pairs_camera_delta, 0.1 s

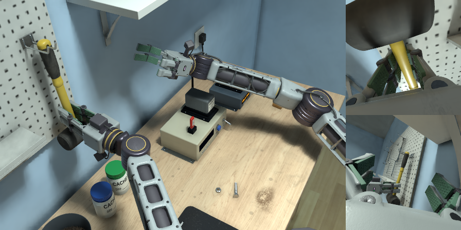R -74 -162 1019, -72 0 -69, -61 -47 64, 112. L -281 -4 957, -82 -44 37, -57 56 -61, 22. Camera 962, -5 -76 -65

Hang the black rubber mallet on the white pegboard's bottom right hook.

R: position x=+0 y=+0 z=+0 rotation rx=+0.0 ry=+0.0 rz=+0.1 | L: position x=-5 y=-4 z=+2 rotation rx=+0.0 ry=-0.1 rz=+0.1 grip=-22
